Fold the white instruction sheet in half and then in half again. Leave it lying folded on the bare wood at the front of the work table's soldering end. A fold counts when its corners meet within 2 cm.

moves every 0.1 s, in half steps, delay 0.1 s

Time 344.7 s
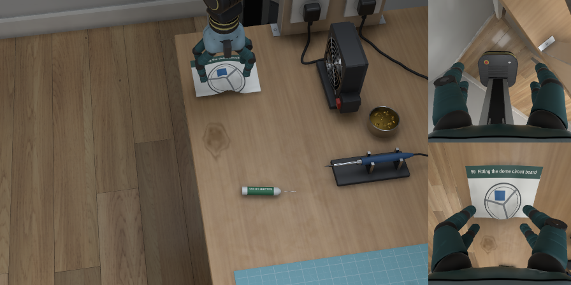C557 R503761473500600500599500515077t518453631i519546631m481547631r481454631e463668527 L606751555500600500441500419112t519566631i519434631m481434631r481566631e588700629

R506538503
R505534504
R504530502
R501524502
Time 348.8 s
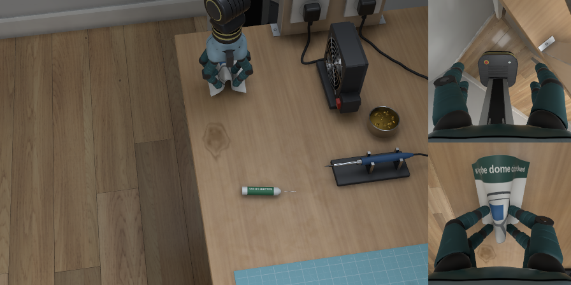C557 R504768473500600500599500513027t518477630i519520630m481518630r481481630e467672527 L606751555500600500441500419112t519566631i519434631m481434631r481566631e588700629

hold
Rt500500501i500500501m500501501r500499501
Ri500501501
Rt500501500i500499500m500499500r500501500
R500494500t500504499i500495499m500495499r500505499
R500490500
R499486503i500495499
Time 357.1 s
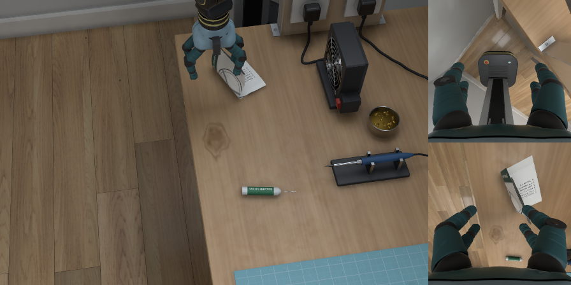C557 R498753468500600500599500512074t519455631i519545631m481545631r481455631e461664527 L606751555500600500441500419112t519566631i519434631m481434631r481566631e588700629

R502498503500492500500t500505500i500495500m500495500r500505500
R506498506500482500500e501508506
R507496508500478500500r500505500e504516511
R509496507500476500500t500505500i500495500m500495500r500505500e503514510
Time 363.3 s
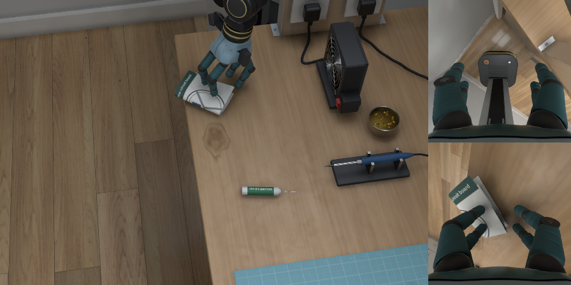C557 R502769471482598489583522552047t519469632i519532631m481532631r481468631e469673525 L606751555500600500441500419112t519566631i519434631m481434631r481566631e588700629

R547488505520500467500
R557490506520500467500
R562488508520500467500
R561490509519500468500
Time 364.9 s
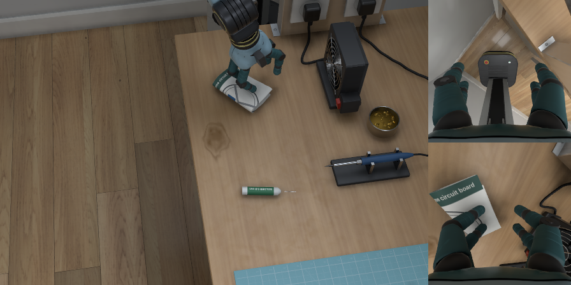C557 R522765473527596510581472551047t519469632i519532631m481532631r481468631e471677526 L606751555500600500441500419112t519566631i519434631m481434631r481566631e588700629

R495494496481536491500
R496498493491540496500i500499500
R497498490497542499500
R497500490500544500500t500501500m500499500
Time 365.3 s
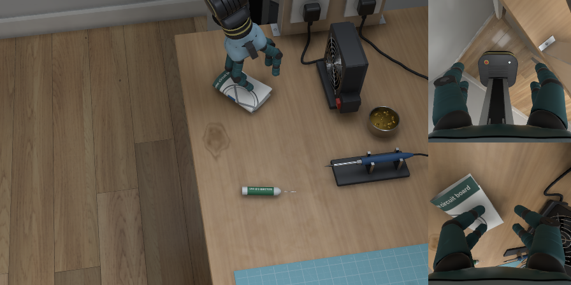C557 R521764472533594491588472538047t519469632i519532631m481532631r481469631e468677535 L606751555500600500441500419112t519566631i519434631m481434631r481566631e588700629

R498500492500544500500
R496498493500542500500t500502500i500498500m500498500r500502500
R494498494498542501500t500501500i500499500m500499500r500501500
R493498492498542501500
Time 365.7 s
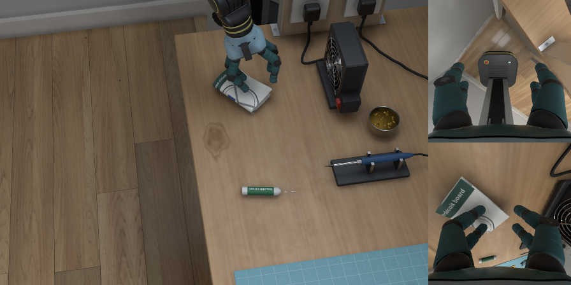C557 R520764470530594484595472513045t519469632i519531631m481531631r481469631e469680539 L606751555500600500441500419112t519566631i519434631m481434631r481566631e588700629

R494500494499542498500
R493500495500542500500m500499500
R493500495500542500500
R493498495498542501500t500501500i500499500r500501500
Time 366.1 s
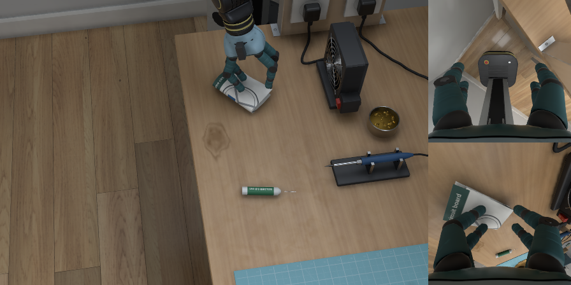C557 R519765468525594476595472488044t519470632i519530631m481530631r481470631e471684544 L606751555500600500441500419112t519566631i519434631m481434631r481566631e588700629

R493498495498542501500
R491498496498542501500t500502500i500498500m500498500r500502500
R491500496500544500500t500501500i500499500m500499500r500501500e523520519
R490500499500544500500
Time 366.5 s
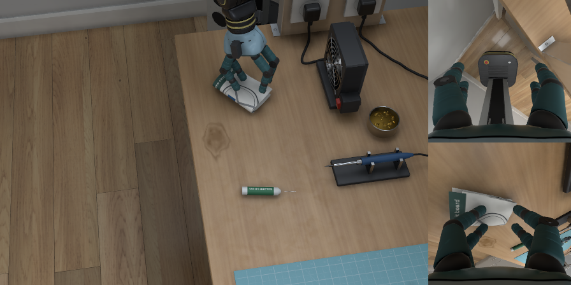C557 R518764467517594470589472464043t519471632i519530631m481529631r481470631e476688548 L606751555500600500441500419112t519566631i519434631m481434631r481566631e588700629

R490498499500542500500
R490498499498540501500
R494498501498528501500
hold
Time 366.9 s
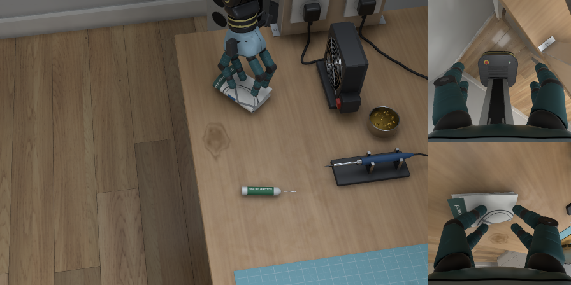C557 R515765466509594467577472442041t519471632i519529631m481529631r481471631e480691551 L606751555500600500441500419112t519566631i519434631m481434631r481566631e588700629

hold
hold
R502506499512500509500
R505512497524498521500
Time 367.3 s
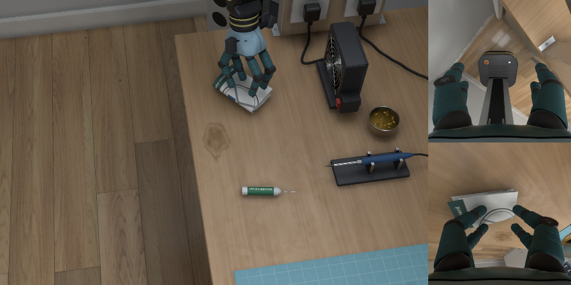C557 R515764466507594466573472438041t519471632i519529631m481529631r481471631e482692552 L606751555500600500441500419112t519566631i519434631m481434631r481566631e588700629

R505516493529498529500
R503516489528500532500
R496512489519500524500
R490508487508500514500
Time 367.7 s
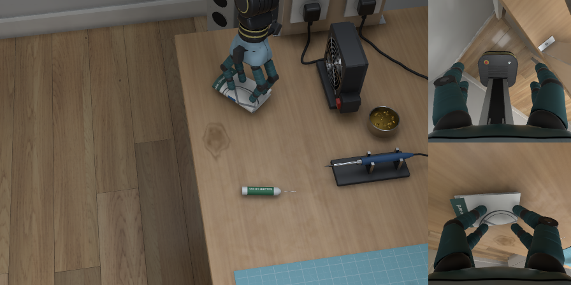C557 R515768465493598481576493435041t519471632i519529631m481529631r481471631e486694542 L606751555500600500441500419112t519566631i519434631m481434631r481566631e588700629

R486508487501500506500
R486510487
R490506492
hold
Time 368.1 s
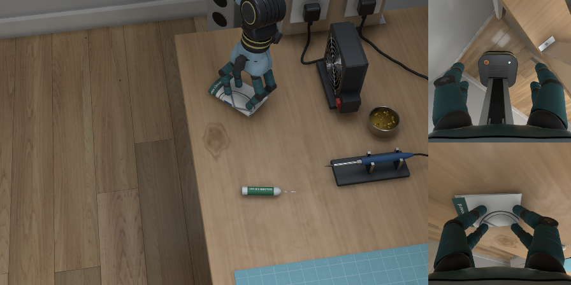C557 R513770463487598484576500435041t519471632i519529631m481529631r481471631e488694537 L606751555500600500441500419112t519566631i519434631m481434631r481566631e588700629

hold
hold
R497502499
R493506495
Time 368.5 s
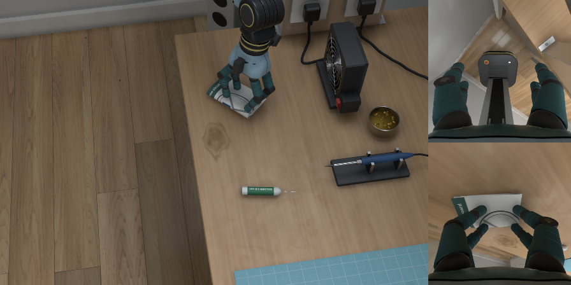C557 R513770462486598484576500435041t519471632i519529631m481529631r481471631e488694537 L606751555500600500441500419112t519566631i519434631m481434631r481566631e588700629

R493508495
R495508496
R496508498508500493500
R495510496517500485500
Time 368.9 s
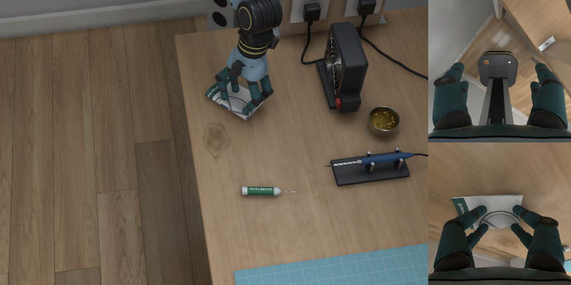C557 R512771461487598485576500435041t519472631i519529631m481529631r481471631e489694536 L606751555500600500441500419112t519566631i519434631m481434631r481566631e588700629

R495512496523500480500
R495512496524500477500i500499500
R496510498516500484500
Rt500500499r500501499
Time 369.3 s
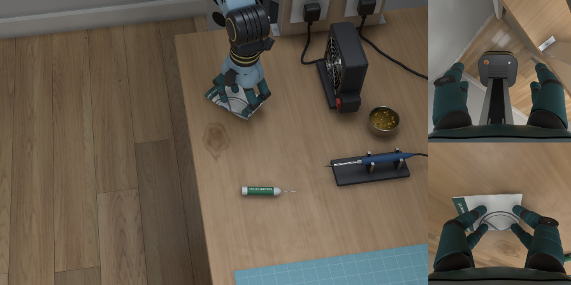C557 R512772460496600496576500435041t519471631i519529631m481528631r481471631e490693531 L606751555500600500441500419112t519566631i519434631m481434631r481566631e588700629

hold
hold
hold
R499496503r500502500
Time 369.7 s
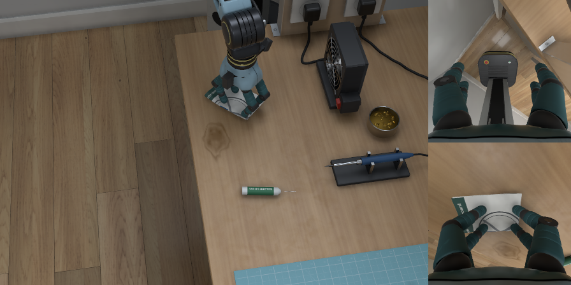C557 R511772460500600499576500435041t519471630i519528631m481528631r481471631e490692529 L606751555500600500441500419112t519566631i519434631m481434631r481566631e588700629

R498484501t500498500i500502500m500504500r500499500
R497472499t500498500i500503500
R494464497t500493501i500507500m500509500r500494501
R490458499i500507500m500507500r500493501
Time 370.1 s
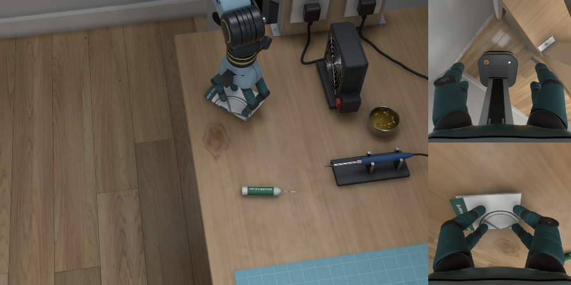C557 R511769460500600500576500435044t519470630i519530631m481531631r481470631e489692530 L606751555500600500441500419112t519566631i519434631m481434631r481566631e588700629

R487458501500498500500t500494500i500506500
R480458505500492500500t500491500i500510500m500508500r500490500
R476460507500488500500i500508500m500507500
R481472507
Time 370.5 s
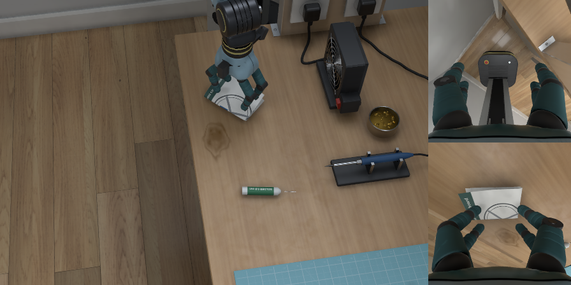C557 R508762460500600499578500437062t519460631i519539631m481539631r481462632e486691531 L606751555500600500441500419112t519566631i519434631m481434631r481566631e588700629

hold
hold
hold
R500518504
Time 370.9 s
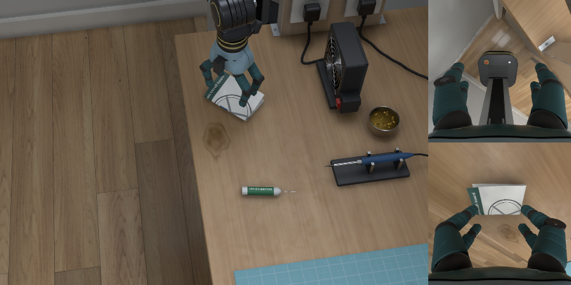C557 R507760460500600500580500440069t519457631i519543631m481543631r481457631e483689532 L606751555500600500441500419112t519566631i519434631m481434631r481566631e588700629

R500538507
R499548510
R501546509
R502536508
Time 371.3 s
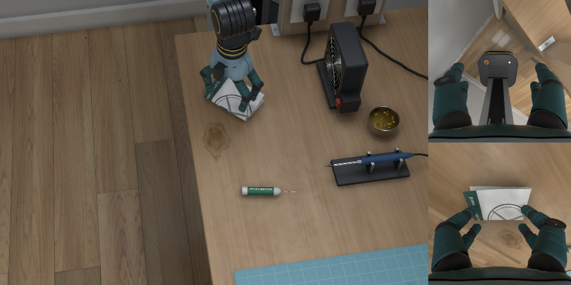C557 R506766461500600500580500439070t519457631i519543631m481543631r481457631e485690531 L606751555500600500441500419112t519566631i519434631m481434631r481566631e588700629

R502530508
R501522506
R503518505
hold
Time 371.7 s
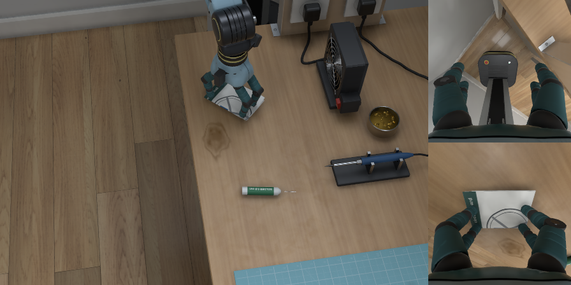C557 R507771462500600500580500439070t519457631i519543631m481543631r481457631e486691531 L606751555500600500441500419112t519566631i519434631m481434631r481566631e588700629

hold
hold
hold
Rt500512500i500488500m500488500r500512500
hold
